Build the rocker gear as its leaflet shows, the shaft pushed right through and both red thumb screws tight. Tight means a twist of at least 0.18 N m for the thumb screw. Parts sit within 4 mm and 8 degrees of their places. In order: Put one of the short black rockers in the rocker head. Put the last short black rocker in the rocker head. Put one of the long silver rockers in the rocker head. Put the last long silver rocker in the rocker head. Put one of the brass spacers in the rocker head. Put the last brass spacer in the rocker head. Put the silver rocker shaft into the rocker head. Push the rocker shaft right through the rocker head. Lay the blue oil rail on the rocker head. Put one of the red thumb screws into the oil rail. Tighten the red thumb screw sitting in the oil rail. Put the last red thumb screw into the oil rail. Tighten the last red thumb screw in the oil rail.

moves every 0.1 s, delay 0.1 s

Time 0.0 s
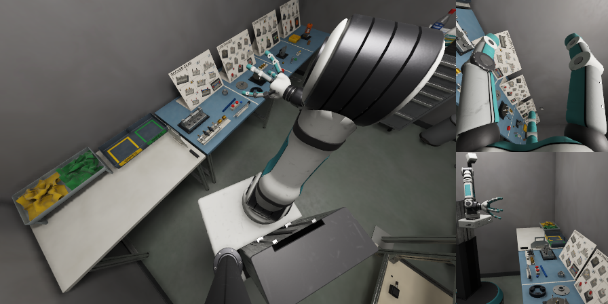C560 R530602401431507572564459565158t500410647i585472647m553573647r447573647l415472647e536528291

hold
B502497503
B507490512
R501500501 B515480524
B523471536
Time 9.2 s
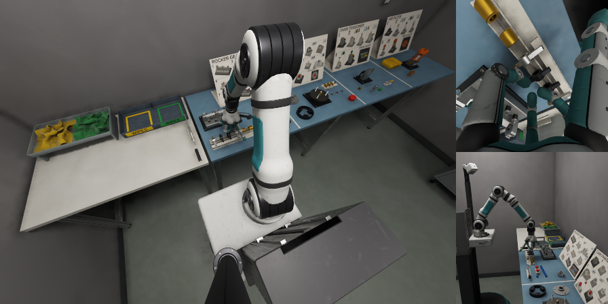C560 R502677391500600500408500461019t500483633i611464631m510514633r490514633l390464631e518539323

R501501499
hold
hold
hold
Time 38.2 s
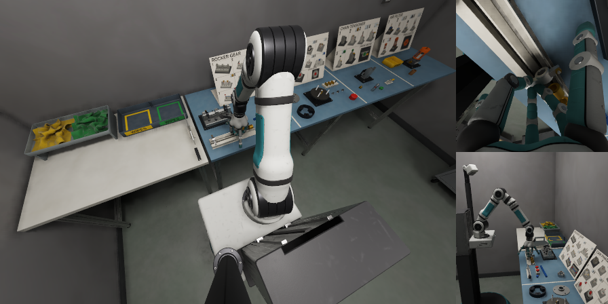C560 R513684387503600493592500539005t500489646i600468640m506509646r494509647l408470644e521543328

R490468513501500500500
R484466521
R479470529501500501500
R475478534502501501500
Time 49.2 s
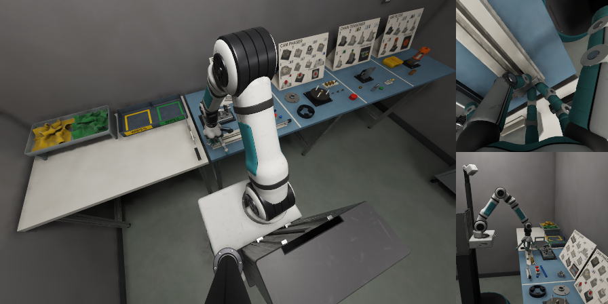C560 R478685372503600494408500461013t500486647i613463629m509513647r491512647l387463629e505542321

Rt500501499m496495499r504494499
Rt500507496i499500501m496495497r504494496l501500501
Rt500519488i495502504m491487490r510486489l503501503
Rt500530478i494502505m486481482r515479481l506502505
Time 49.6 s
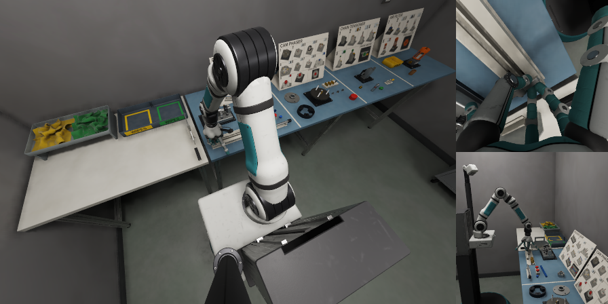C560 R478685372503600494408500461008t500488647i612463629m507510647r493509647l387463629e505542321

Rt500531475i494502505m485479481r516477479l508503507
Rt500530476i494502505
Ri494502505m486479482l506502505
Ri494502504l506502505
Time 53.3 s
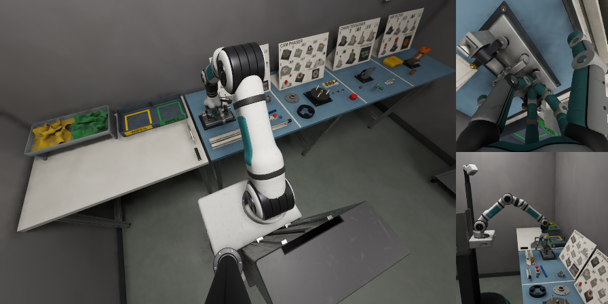C560 R477676417501600500407501462005t500490646i589471645m506509646r494509646l403469642e506555338

Rm489478483r512475479
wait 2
R501499499t500516490m494488492r506486491l499500499
Rt500501500m499500500r500500501l499500500
Rt500499500m500501500r500501500l499500500
Rr500500499
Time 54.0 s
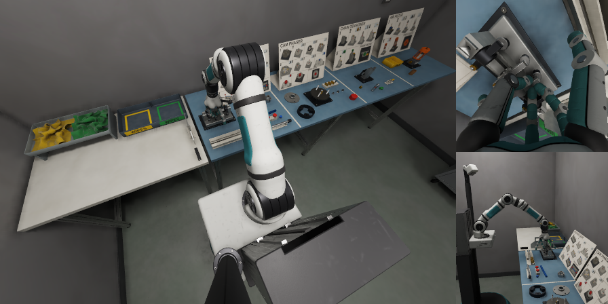C560 R477676417501600501408501462007t500488647i589471645m507510646r494510647l405469643e506555338

Rt500500499m501500499r500500499
Rt500500499i502499499m501500499r499501499l499499499
Rt500496499i503499499m503503499r497504499l497499498
Rt500493499i511496494m504505500r495506499l490497493
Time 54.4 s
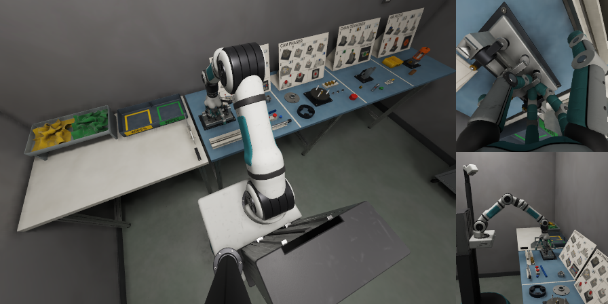C560 R477676417501600501407501462011t500486647i590471644m508511646r493511647l405469643e506555338

Rt500494500i513496492r496505500l491497494
Rt500497501i513496492r498502501l489496491
Rt500500501i511497493m500500501l494498495
Ri508497494l493498494
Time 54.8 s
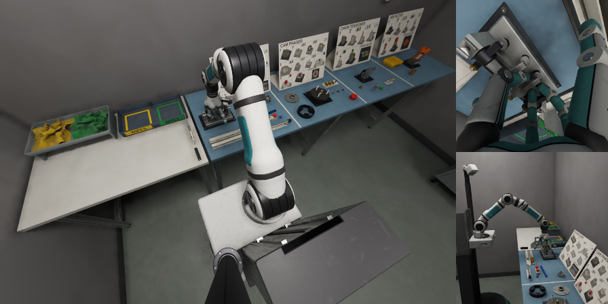C560 R477676417501600501407501462023t500480647i604466636m511516646r489516646l395466636e506555338

R501499499i506498494l494498494
hold
R501499498l497499497
R502499498
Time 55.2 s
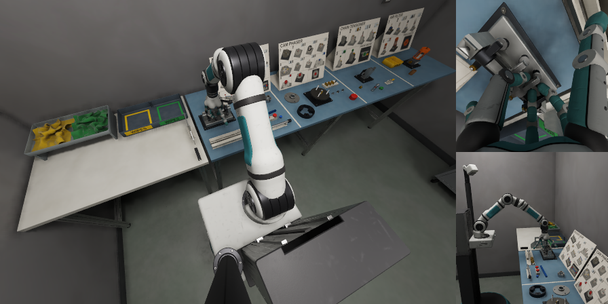C560 R477676417501600501407501462022t500481647i608465633m511515647r489516647l389464630e506555338

Ri506498494
hold
Ri504499496
Ri504499496
hold
R501498499i504499496
R501496498
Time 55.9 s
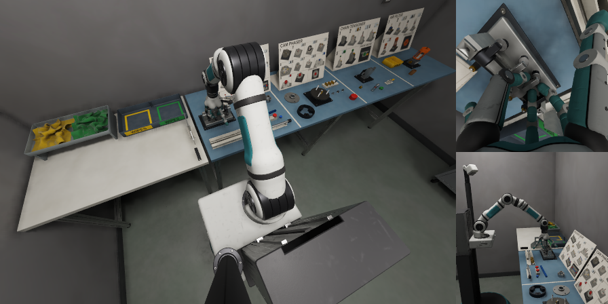C560 R477676417501600501407501462022t500481647i610464632m511515647r489516647l387463629e506555338

R502490496t500497500m502503500r498502500
R504483494500501500500t500494500m504506500r496505500
R509477491499504500500t500491500m506508500r494507500
R515475489499509501500t500489500m507509500r493509500
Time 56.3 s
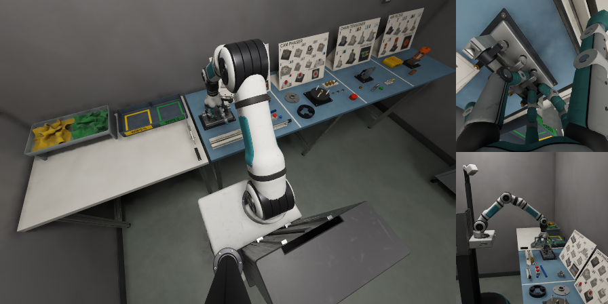C560 R479670414501600500407501464033t500475647i610465632m514520646r486520647l387463629e508551334

R522478490500516502500t500490500m506509500r494509500
R529487492499522502500r496506500
R533495495499527502500
R535500497498530502500m501501500
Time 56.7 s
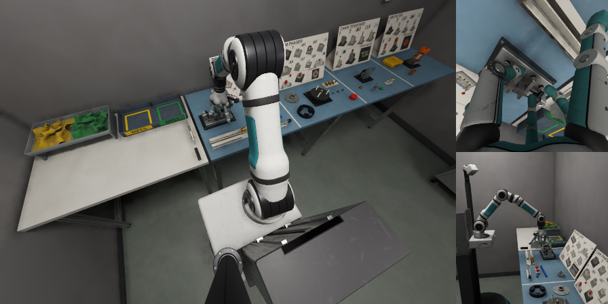C560 R488664411498600500401498489052t500466647i610465632m520528646r480528647l387463629e512546330

R536501497498532502500
R536502497498532502500
R536503496498532502500
R537505495497532502500
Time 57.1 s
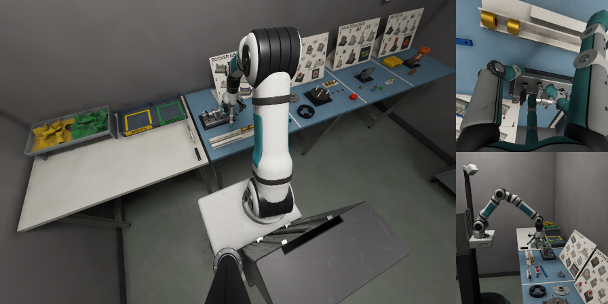C560 R505665410494600499409495542053t500465647i610465632m520528646r480528647l387463629e521544328

R537509495497531502500
R537514494497531502500
R537517493497530502500
R535518492497529501500
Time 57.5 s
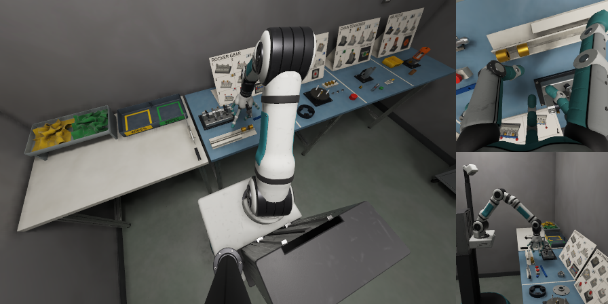C560 R519670408491600497434496575053t500465647i610465632m520528646r480528647l387463629e526544329

R529515493497524501500
R520510495498516501500
R511505497499509500500
hold
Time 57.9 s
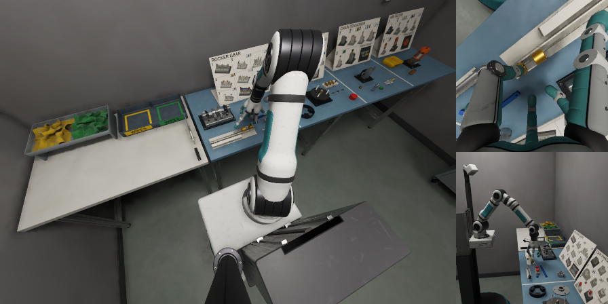C560 R529676406488599497461498592053t500465647i610465632m520528646r480528647l387463629e532546332

hold
R500499499
hold
R501501499
R502504498
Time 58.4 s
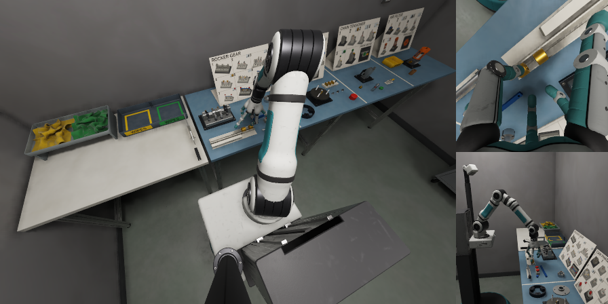C560 R530676406488599497461498592053t500465647i610465632m520528646r480528647l387463629e532546332

R504509497
R506514497
R506517497
R504518498
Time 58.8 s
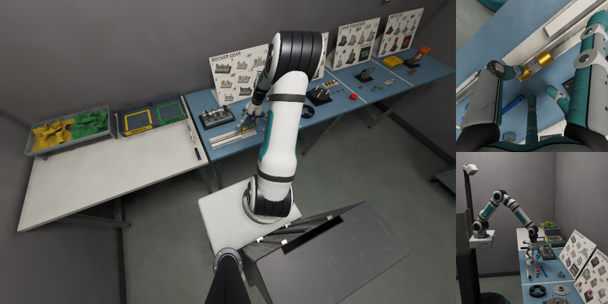C560 R531680405488599497461498592053t500465647i610465632m520528646r480528647l387463629e533547334

R502514499
R501510499
R501505499
hold
